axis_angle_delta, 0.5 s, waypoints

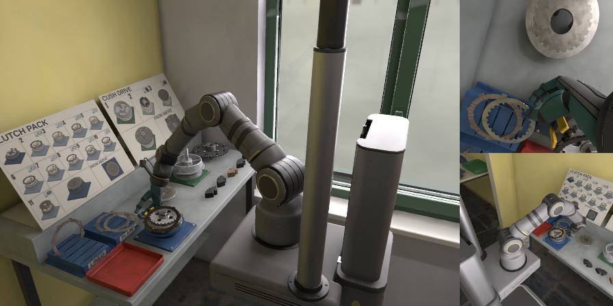R 557 -20 39, 34 83 -45, -17 -41 -89, 13, tips 12 27 104, 20 52 105, 6 52 105. Base. Camera -182 780 744, 40 -81 -42, -90 -43 -2

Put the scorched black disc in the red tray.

position: -0.8 -1.9 3.2; rotation: -0.94 0.35 -0.01 5.6; gripper: 1.2; thumb: 0.1 0.0 0.0; index: 0.0 -0.1 0.0; middle: 0.0 0.0 0.0
base: 0.0 0.0 0.0
